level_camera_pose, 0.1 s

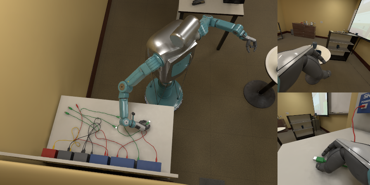R -5 1768 436, 54 71 46, 65 0 -76, 18, tips 16 24 124, 16 69 125, 7 43 74. L 884 1549 999, 17 64 -75, -97 0 -23, 17, tips 15 -25 124, 15 -69 125, 6 -43 74. Base. Camera 1781, -4 92 38, 100 4 0
R499942359554571546565500424018t500500500i500500500m500500500 L721887500517564425403500477017t500500500i500500500m500500500 B500500500

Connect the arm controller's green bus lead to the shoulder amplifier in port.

R499943359554571546565500424014t500506499i501494499m500500499 Lm499500500
